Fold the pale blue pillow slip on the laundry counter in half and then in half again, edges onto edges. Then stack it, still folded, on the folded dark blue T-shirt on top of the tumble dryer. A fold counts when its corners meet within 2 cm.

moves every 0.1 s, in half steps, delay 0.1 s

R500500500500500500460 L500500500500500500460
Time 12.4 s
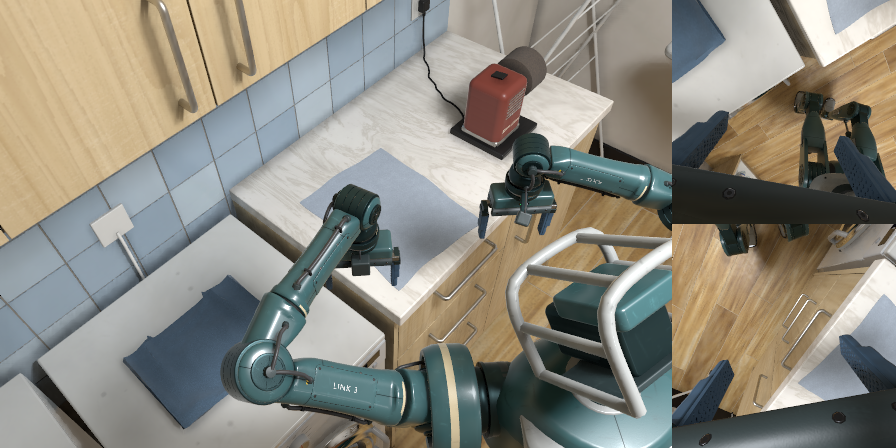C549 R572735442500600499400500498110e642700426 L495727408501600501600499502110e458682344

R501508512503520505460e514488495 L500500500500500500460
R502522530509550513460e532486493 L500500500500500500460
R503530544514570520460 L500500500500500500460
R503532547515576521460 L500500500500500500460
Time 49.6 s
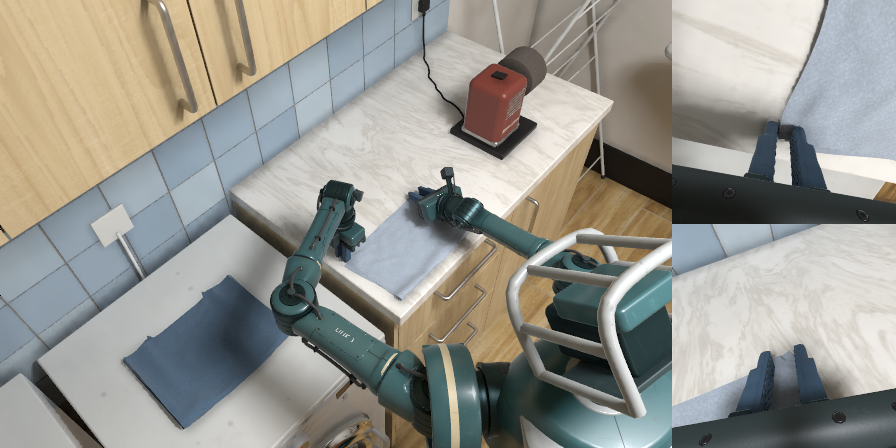C549 R533785518452545575584500554022e602743418 L485785470499600499574500432014e463729398

R500500500500500500496 L507500495
L505500497500500500497
R500500500502500499496
L499502498500500500497
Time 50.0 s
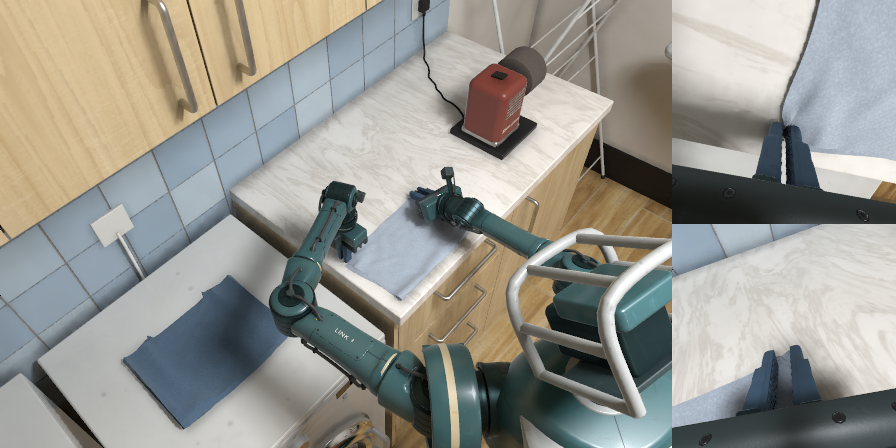C549 R533785518452545575584500554014e602743418 L486785469499600499574500432005e463729398

R500500500500500500497
L500500500
R500502500500500500497
hold
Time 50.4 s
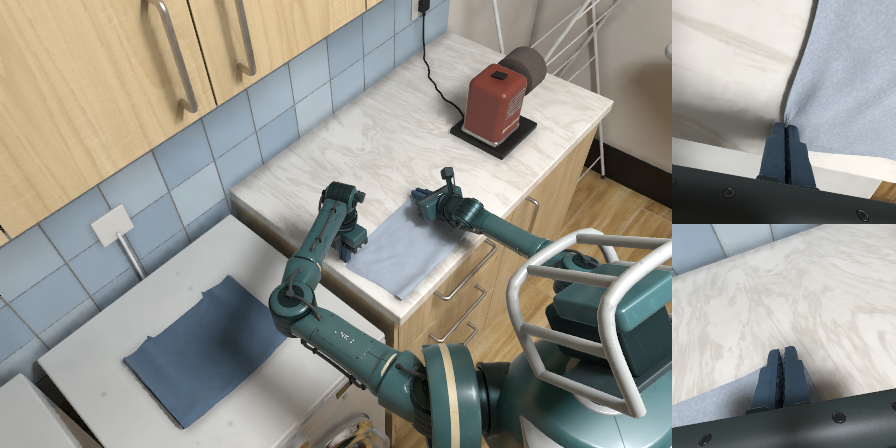C549 R533785519452545575584500554000e602743418 L486785469499600499574500432002e463729397

R500498500 L500500500500500500506
R504488495497500499500e532492519 L504490495
R510480490497498499500e560486531 L509480489
R516474484496496498500e568488531 L514470485
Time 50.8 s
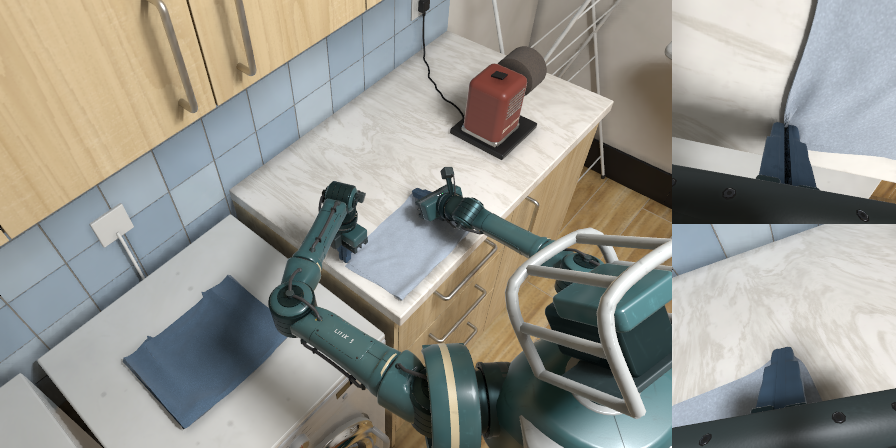C549 R533783518452546575584500554000e608742421 L486784468499600499574500432002e462728397

R518466480495496496500e565484528 L518464483
R517464479495496496500 L516464481
R515468483 L513468484
R508480490497498499500 L508480490
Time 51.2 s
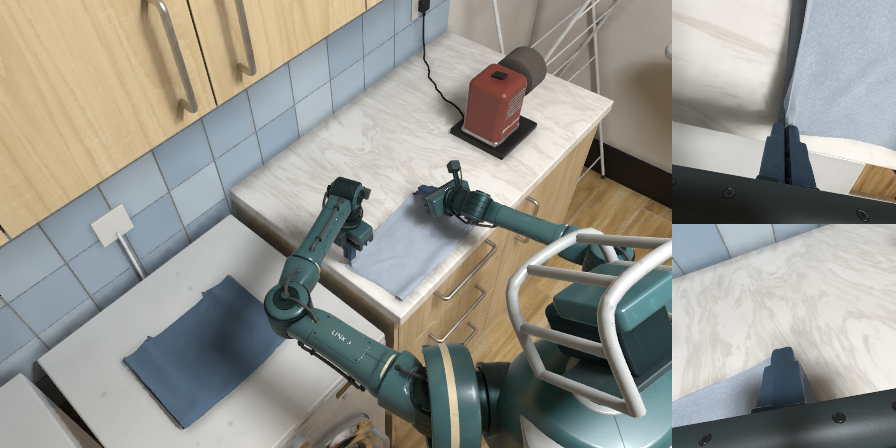C549 R536777515452549573583500556000e618739425 L489777465499600499574500432002e461726395

R502494496
hold
hold
hold
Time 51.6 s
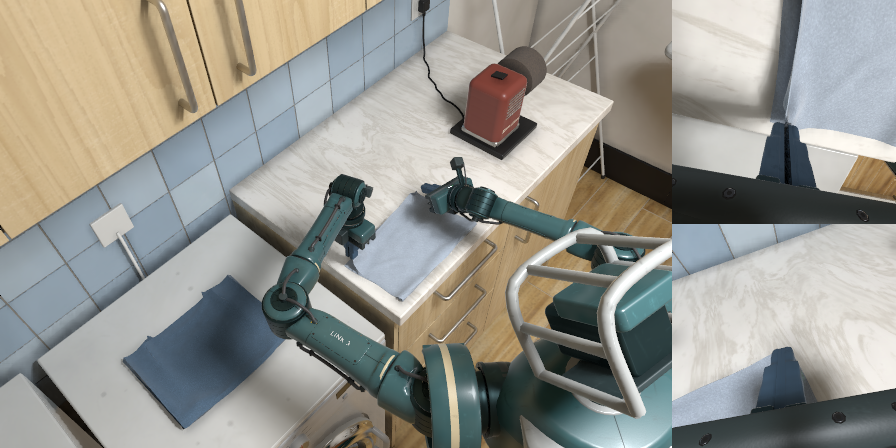C549 R537774513451550572583500556000e622738426 L490775463499600499574500432002e461726395

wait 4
R498510501500500500538
R496518501501502502500
R494522502503502501500
R494520502503502501500
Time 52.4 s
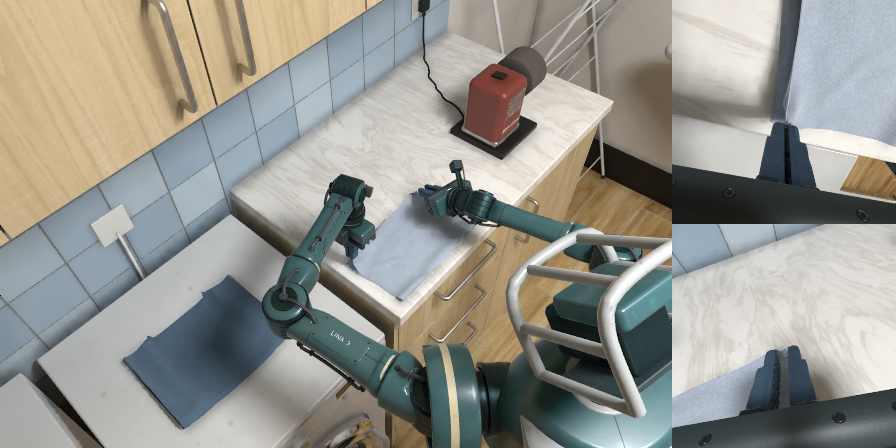C549 R537777513451549572583500556015e620739426 L490775463499600499573500432002e461726395

hold
hold
R500500500
hold
hold
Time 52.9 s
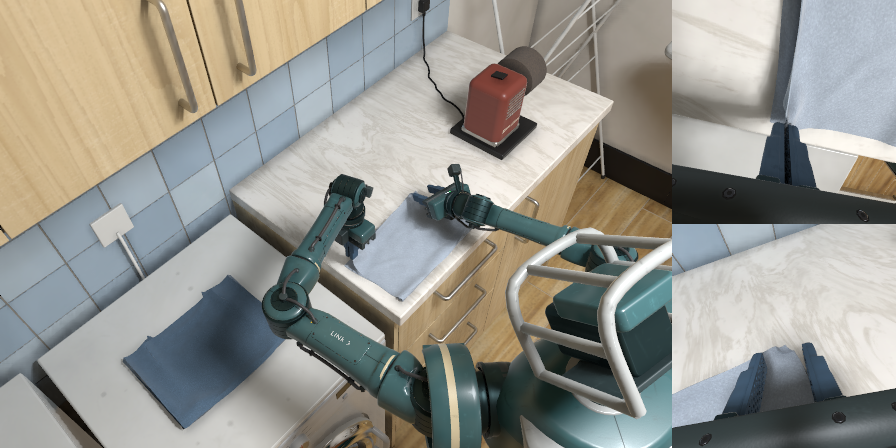C549 R536779513452549573583500555038e619741425 L490775463499600499573500432002e461726395

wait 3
R495508493497500499500
R488518486495498496500
R487524485495498496500
R491524487495498496500
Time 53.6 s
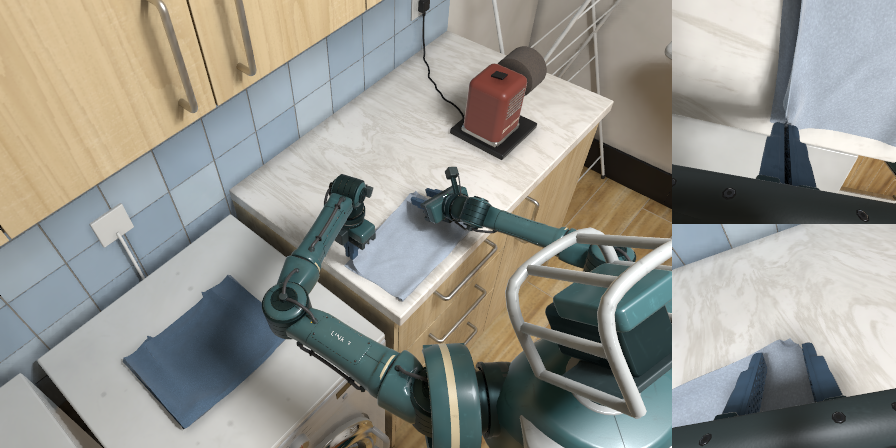C549 R535782512452551571583500556038e618742425 L490775463499600499573500432002e461726395

R494520492
R497514495
R504508492
R511504488
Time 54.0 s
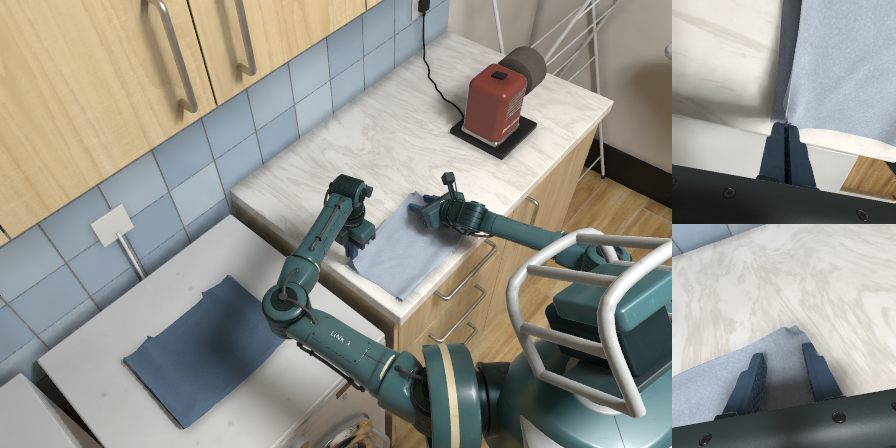C549 R534785510452553570582500557038e616743424 L490775463499600499573500432002e461726395

R513500487
R511498488
R506490491
R503478498500500500496
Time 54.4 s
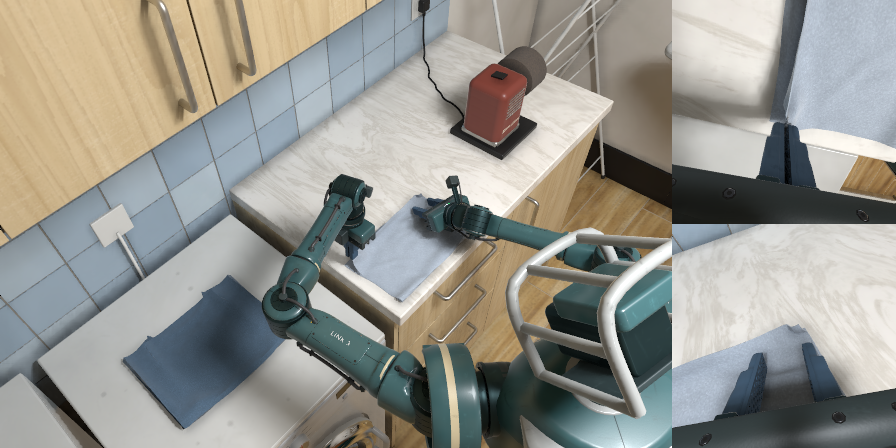C549 R536785507452553570582500557038e622744425 L490775463499600499573500432002e461726395

R504474509501502502500
R508478519502502503500
R510484522502502503500
R510488522504502502500
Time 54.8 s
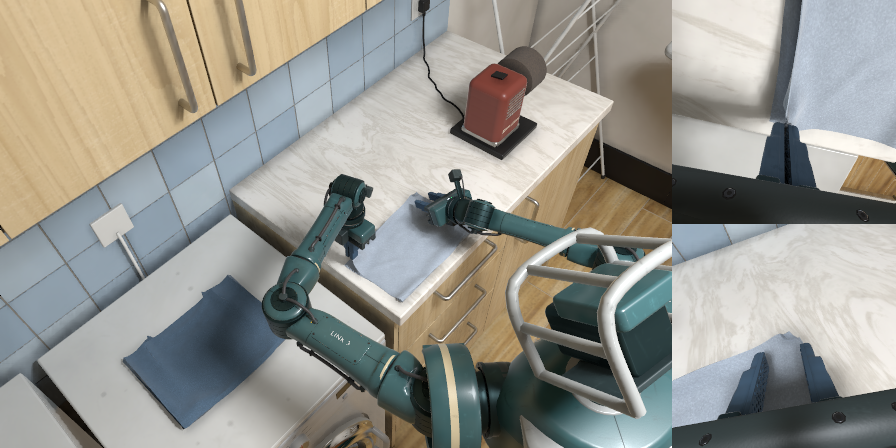C549 R537780509452551571583500556034e623742426 L490775463499600499574500432002e461726395

R506494513
hold
hold
R500498500
L500498500
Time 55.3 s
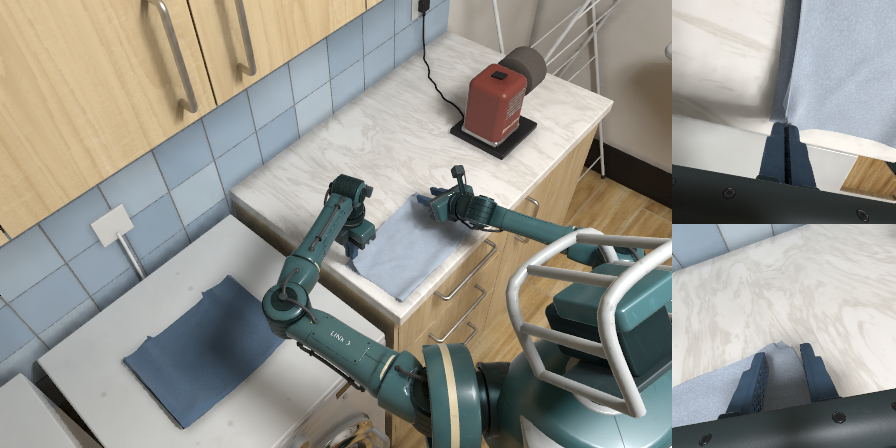C549 R538779512452550572583500555034e623742426 L490775463499600499573500432002e461726395

Re502500503 Le501502502
Re505506504 Le501510502
Re506512505 Le501520502
R500498500e506516505 L501498502e502522503
